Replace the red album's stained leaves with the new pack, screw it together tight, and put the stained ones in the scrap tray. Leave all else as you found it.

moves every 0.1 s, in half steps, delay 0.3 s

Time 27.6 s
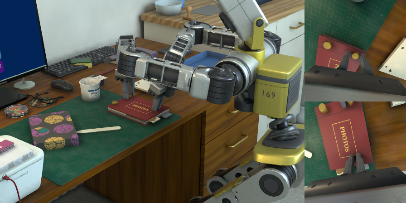C524 R501704685473594522564500577009e540647741 L475703714500600500559500581031e481643642

L498500500500614500500e500504500
L498500498500614502500
L500502500500612502500
L500502500500612500500e500502500
L500500500500612500500
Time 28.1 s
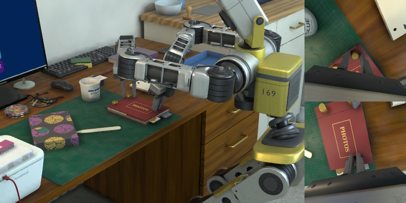C524 R501704685473594522564500577009e540646741 L474703714501600500599499490031e481644642

L500500500500612500500
L500502500500612500500e500502502
L500502500500612500500
L500500502500614500500
L498500500500614500500e500502502
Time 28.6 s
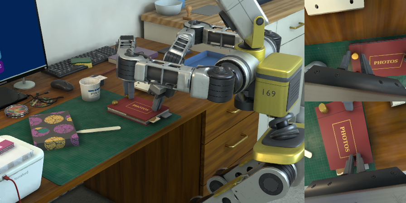C524 R501704685473594522564500577009e540646741 L474703714500600500541500409031e481646642

L498502500500612500500
L500500500500612500500
L500502500500610500500e500502500
L500502502500594500500
L500500502500572500500
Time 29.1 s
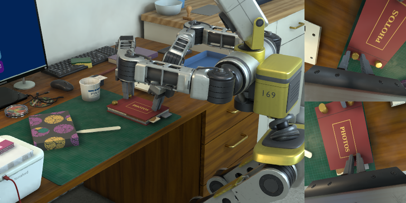C524 R501704685473594522564500577009e540647741 L474704714500600500442500419031e481646642

L500500500500542500500
hold
hold
L500502500500498500469
hold
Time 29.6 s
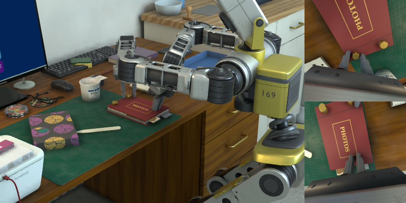C524 R501704685473594522564500577009e540647741 L475704714500600500402500480031e481647642

hold
hold
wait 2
L500500500500472500500
L500500500500442500500
L500500500500416500500e500492500
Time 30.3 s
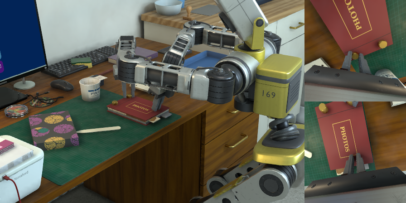C524 R501704685473594522564500577009e540647741 L474704714500600500402500480021e481647642

L500500500500398500500
L500500500500390500500
L500500500500388500500e500496502
L500500500500386500500
L500500500500386500500
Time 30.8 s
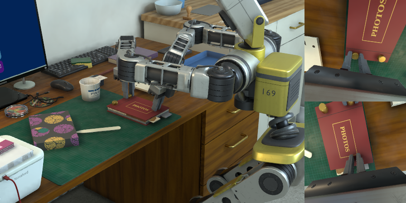C524 R501704685473594522564500577009e540646741 L474704714500600500436500423021e481646642

L500500500500388500500e502494498
L500500500500388500500
L500500500500388500500
L500500500500388500500e500492498
L500500500500386500500
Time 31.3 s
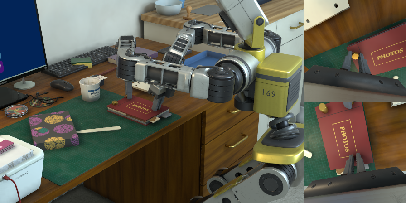C524 R501704685473594522564500577009e540646741 L474704714500600500535500406021e481645642

L500500500500386500500
L500500500500388500500e502494500
L500500500500388500500
L498500500500388500500
L498500500500388500500e500492500
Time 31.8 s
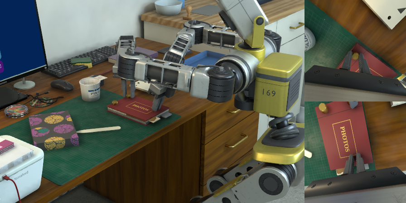C524 R501704685473594522564500577009e540646741 L474704714500600500599500483021e481645642

L500500500500386500500
L500500500500386500500
L500500500500388500500e502492500
L498500500500388500500
L498500500500386500500
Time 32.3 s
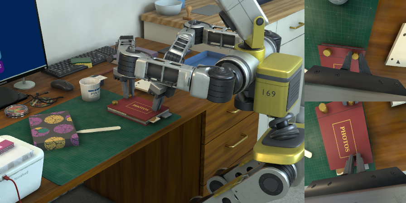C524 R501704685473594522564500577009e540646741 L474704714500600500564500577021e481643642

L498498500500386500500e502488502
L498498500500388500500
L498498500500388500500
L498498500500388500500
L500498500500390500500e503488504
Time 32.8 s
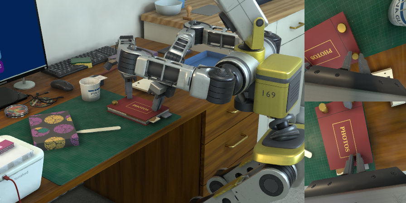C524 R501704685473594522564500577009e540647741 L474704714500600500466500594021e482641643

L500498500500406500500
L500498500498428500514
L500500500498458500510
hold
L500502500500498500500
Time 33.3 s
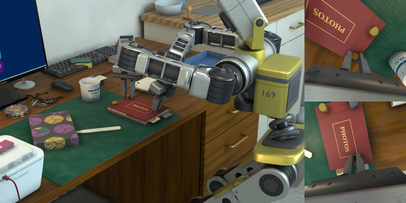C524 R501704685473594522564500577009e540647741 L474704714500600500404500527021e482639643

hold
hold
L500500498500528500500
L498502498500560500500
L498502500500586500500e498502498
L500500500500602500500
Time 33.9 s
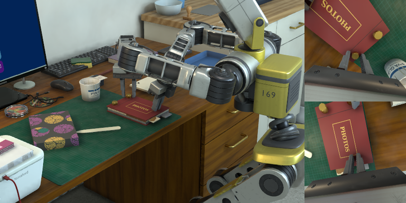C524 R501704685473594522564500577009e540647741 L474703714500600500402500517031e482638643

L502500500500610500500
L500502498500612498500
L498500500500612500500e500504500
L498500502500612500500
L500500502500614500500
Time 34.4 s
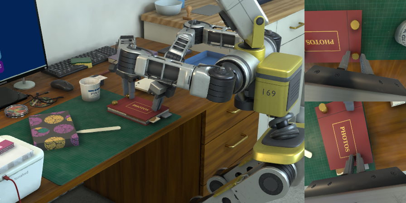C524 R501704685473594522564500577009e540646741 L475703714500600500450500587031e482640643

L500500500500614500500e498506500
L500502500500612500500
L500502500500612500500
L500502500500612500500e500504500
L500500500500612500500
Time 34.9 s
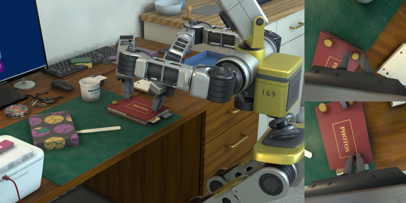C524 R501704685473594522564500577009e540646741 L474703714500600500550500586031e481642642

L500500500500612500500
L500500500500612500500e500504500
L500500500500614500500
L498500500500614500500
L498502498500612500500e500500500
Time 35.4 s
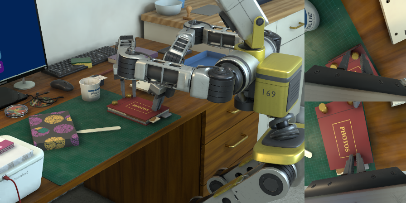C524 R501704685473594522564500577009e540646741 L474704714500600500600500501031e481644642

L498500500500612502500
L500500500500612502500
L500502500500612500500
L500502500500612500500e500500500
Re500498500 L500500500500612500500
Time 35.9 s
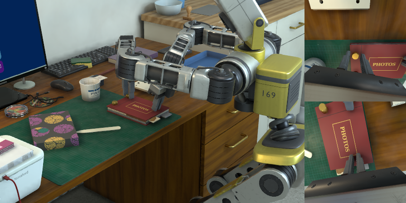C524 R501704685473594522564500577009e540647741 L474703714500600500550500414031e481645642

L500500500500614500500
L500500500500614500500
L498502500500612500500
L498502500500608500500e500502500
L500502500500594500500
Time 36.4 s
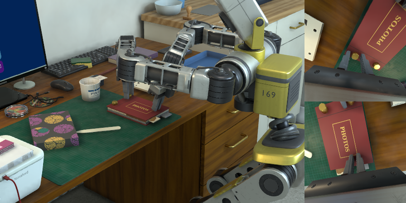C524 R501704685473594522564500577009e540646741 L474704714500600500450500413031e481646642

L500500502500574500500
L500500502500542500500
hold
hold
L500500500500500500469
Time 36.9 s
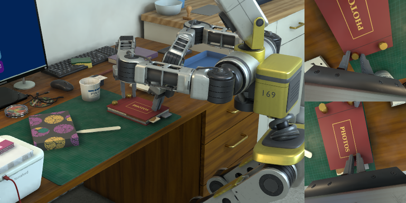C524 R501704685473594522564500577009e540646741 L474704714500600500402500479031e481647642

hold
hold
hold
hold
hold
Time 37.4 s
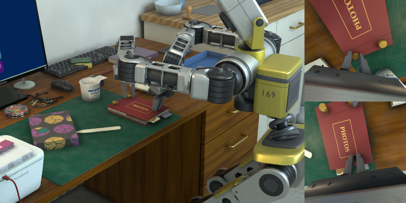C524 R501704685473594522564500577009e540646741 L474704714500600500402500481021e481647642

L500500500500472500500
L500500500500440500500
L500500500500414500500e500494500
L500500498500398500500
L498500498500390500500
L498500500500388500500e502494500
L498500500500386500500
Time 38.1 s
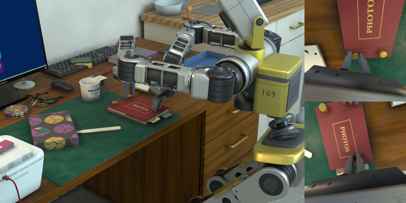C524 R501704685473594522564500577009e540646741 L474704714500600500422500438021e481647642

L498500500500386500500
L498502500500388500500e500494500
L498502500500388500500
L500502500500386500500
L500500500500386500500e500498500
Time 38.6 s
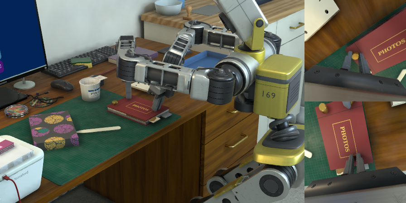C524 R501704685473594522564500577009e540646741 L474704714500600500514500401021e481646642

L500500500500388500500
L498500500500388500500e502492500
L498500500500388500500
L498500500500388500500
L498500500500386500500e500492500
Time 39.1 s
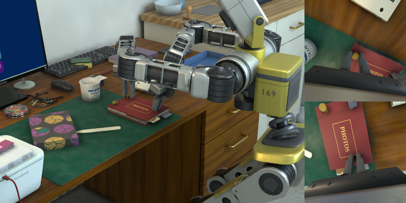C524 R501704685473594522564500577009e540646741 L474704714500600500593500463021e481645642

L498500500500386500500
L498500500500388500500
L500500500500388500500e502490500
L498500500500388500500
L498502500500388500500
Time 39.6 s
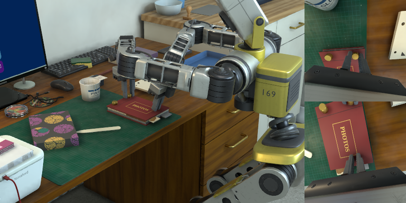C524 R501704685473594522564500577009e540646741 L474704714500600500579500562021e481643643

L498500500500386500500
L498500500500386500500e500490502
L498500500500388500500
L498500500500388500500
L500500500498386500500e504490501
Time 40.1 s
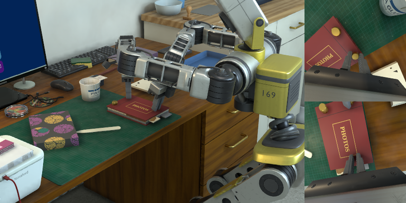C524 R501704685473594522564500577009e540646741 L474703714501600500486500599021e481642643

L500500498498390500500
L500500498500406500500
L500500498500428500515
L500500500498458500510
hold
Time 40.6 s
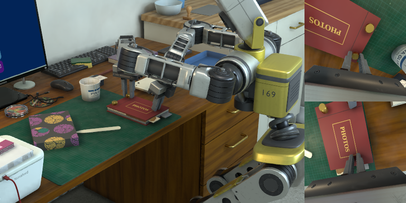C524 R501704685473594522564500577009e540646741 L474703714500600500408500540021e482639643

hold
hold
hold
L502500500500528500500e500496498
L502500500500558500500
L500500500500582500500
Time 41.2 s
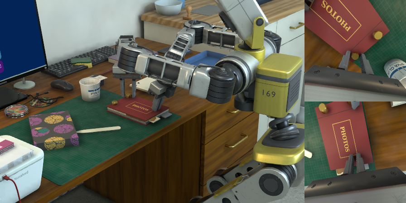C524 R501704685473594522564500577009e540646741 L474703714500600500401500515031e482639643

L498502500500598500500
L498502500500606498500e500506498
L500500500500608498500
L500498502500608500500
L500500500500608500500e500504498
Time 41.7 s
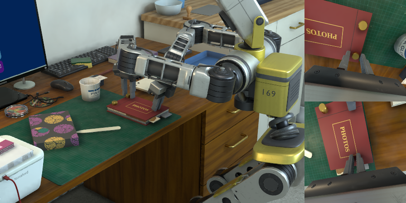C524 R501704685473594522564500577009e540646741 L474703714500600500432500573031e482640643

L500502500500610500500
L500502500500610500500
L500500500500608500500e498504498
L500500498500608500500
L500500500500608500500
